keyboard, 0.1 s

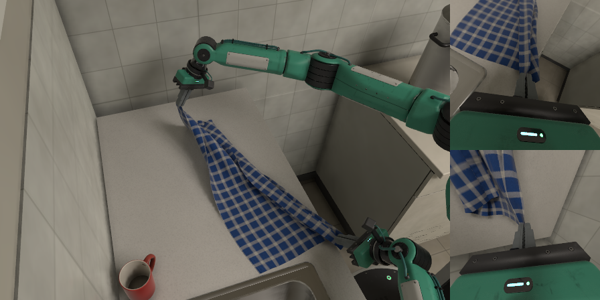R -148 825 948, -44 89 -16, -68 -44 -59, 2. L 334 927 483, -47 68 56, 77 1 64, 3. Camera 973, 1 75 66, 100 -1 0

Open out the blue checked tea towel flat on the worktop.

R> z2 L> z22
